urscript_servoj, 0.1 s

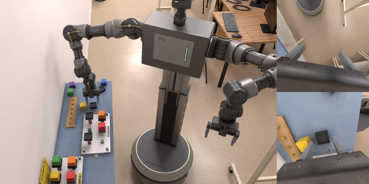R joints 45 79 -105 111 -34 -26 78, 231 -495 52, 0 0 -100, -52 85 0, 62. L joints 121 48 -125 117 -71 13 155, 465 351 371, 0 0 -100, 0 100 0, 110. Torso joints 931. Base. Camera 1271 253 1359, -67 -26 -70, -38 93 2
servoj([0.7826, 1.3716, -1.8290, 1.9440, -0.5916, -0.4597, 1.3660]) # right
rq_move(111) # right
servoj([2.1154, 0.8321, -2.1864, 2.0427, -1.2358, 0.2306, 2.7086]) # left
rq_move(0) # left
set_torso([0.931])
set_base([0.000, 0.000, 0.0000])

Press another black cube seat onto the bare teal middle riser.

servoj([0.7832, 1.3714, -1.8285, 1.9441, -0.5930, -0.4600, 1.3671]) # right
servoj([2.1149, 0.8314, -2.1865, 2.0413, -1.2357, 0.2309, 2.7078]) # left
set_base([0.000, 0.000, 0.0002])
